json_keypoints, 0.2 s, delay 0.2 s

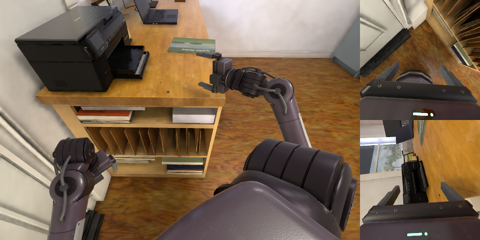R 466 -513 885, 98 -2 -17, -17 0 -98, 109. L 479 -26 660, 18 1 -98, 1 -100 -1, 110. Head -44 46. Camera 111 -59 1205, 50 -48 -72, -69 -72 0
{"right": {"points": [347.5, -511.0, 905.4, 476.9, -512.8, 948.2, 454.4, -513.3, 820.8]}, "left": {"points": [457.6, -26.8, 778.2, 479.0, -91.0, 659.7, 478.3, 39.0, 660.4]}, "head": [-0.767, 0.805]}

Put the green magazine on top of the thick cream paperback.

{"right": {"points": [413.6, -564.7, 906.7, 540.5, -591.7, 948.7, 517.5, -587.6, 821.5]}, "left": {"points": [457.4, -26.4, 778.3, 478.7, -90.6, 659.8, 478.0, 39.4, 660.5]}}
